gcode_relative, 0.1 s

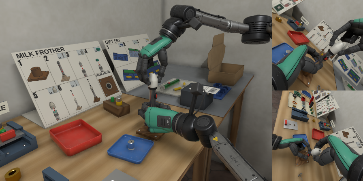R 531 33 190, 0 0 -100, 58 82 0, 23, tips 14 27 124, 24 64 125, 7 65 125, -10 43 56, -22 41 51. L 528 36 100, 63 -76 -16, -77 -64 -1, 16, tips 19 -31 124, 22 -62 125, 5 -62 125, -10 -43 56, -22 -42 51. Base. Camera 196 570 383, 56 -75 -34, -81 -59 -2

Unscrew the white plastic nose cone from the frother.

T1 G91 G1 X0.0 Y0.0 Z0.0 A0.0 B0.0 C0.0 S8.5
T2 G91 G1 X0.0 Y0.0 Z0.0 A0.0 B0.0 C0.0 S1.2
